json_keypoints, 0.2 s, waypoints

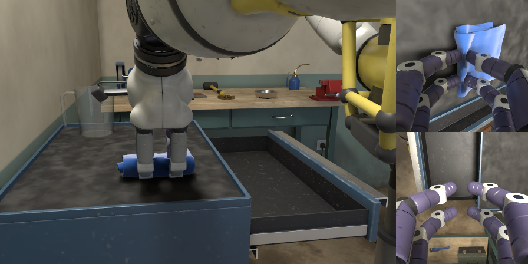R 500 -200 1217, -4 13 -99, 95 32 1, 20, tips 29 -23 234, 29 23 235, -29 23 235, -29 -23 234. L 597 257 1003, 15 -47 -87, 27 -83 49, 3, tips 29 17 234, 29 -12 231, -29 -14 232, -29 15 233. Camera 404 945 1242, 16 -96 -24, -99 -16 0
{"right": {"points": [504.7, -216.1, 1335.5, 481.2, -206.4, 1216.5, 519.1, -193.7, 1216.8], "thumb": [29.3, -22.9, 234.4], "index": [29.5, 22.7, 234.6], "middle": [-29.5, 22.9, 234.5], "ring": [-29.5, -22.9, 234.3]}, "left": {"points": [578.6, 313.4, 1107.8, 600.0, 247.5, 1009.2, 593.7, 266.8, 997.6], "thumb": [29.1, 17.4, 233.5], "index": [29.5, -11.6, 230.8], "middle": [-29.5, -13.8, 231.8], "ring": [-29.5, 15.4, 233.3]}}

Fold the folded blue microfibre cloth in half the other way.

{"right": {"points": [516.8, -204.5, 1329.7, 486.1, -188.4, 1212.2, 534.8, -178.0, 1211.4], "thumb": [29.3, -27.9, 234.4], "index": [29.5, 27.7, 234.6], "middle": [-29.5, 28.0, 234.5], "ring": [-29.5, -27.9, 234.3]}, "left": {"points": [578.5, 313.4, 1108.0, 599.6, 248.8, 1008.6, 594.3, 265.3, 998.8], "thumb": [29.9, -9.1, 220.3], "index": [29.5, 21.2, 213.8], "middle": [-29.5, 21.4, 212.9], "ring": [-29.5, -22.7, 213.0]}}
